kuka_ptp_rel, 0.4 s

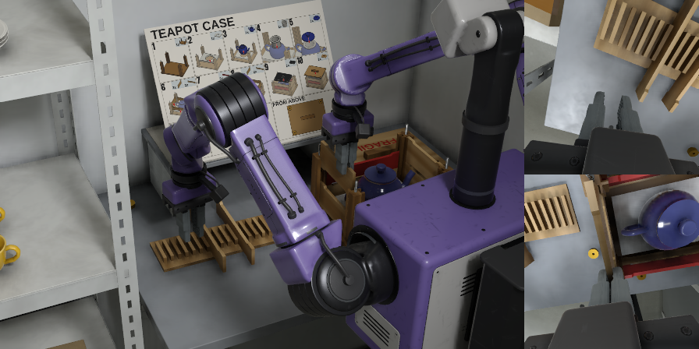R joints 141 15 38 98 -18 -73 72, 495 -98 184, -1 0 -100, -12 -99 0, 6. L joints 141 10 9 95 -3 -56 31, 535 242 118, 0 0 -100, 5 -100 0, 20. Torso joints 729. Base. Camera -703 832 1133, 72 -44 -54, -52 -86 1

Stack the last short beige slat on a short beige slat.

R: PTP_REL {A1 -4.09, A2 -0.31, A3 -0.44, A4 -0.22, A5 -3.38, A6 3.34, A7 -0.17}
R: GRIP(0.4)
L: PTP_REL {A1 -0.17, A2 -0.03, A3 0.01, A4 -0.09, A5 -0.03, A6 0.08, A7 -0.02}
SET_torso({t1 0.8})
